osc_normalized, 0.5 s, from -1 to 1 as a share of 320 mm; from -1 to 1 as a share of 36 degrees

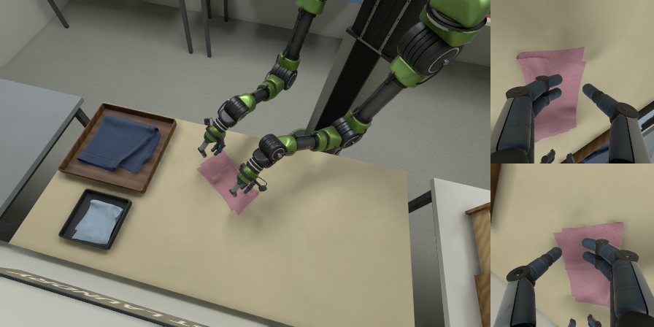R 658 -106 80, 31 -1 -95, -95 4 -31, 30, tips 0 -24 146, 12 23 146, -12 23 146. L 660 111 83, 31 1 -95, 95 4 31, 31, tips 0 25 145, 12 -23 147, -12 -23 147. Base. Camera 891 401 1016, -30 -36 -88, -80 60 3

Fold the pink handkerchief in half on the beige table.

[0.101, 0.014, -0.047, -0.009, -0.031, -0.006, 0.52, 0.000, 0.000, 0.000, 0.000, 0.000, 0.000, 0.000, 0.000, 0.000, 0.099, -0.007, -0.050, 0.011, -0.017, 0.000, 0.51, 0.000, 0.000, 0.000, 0.000, 0.000, 0.000, 0.000, 0.000, 0.000, 0.000, 0.000, 0.000]
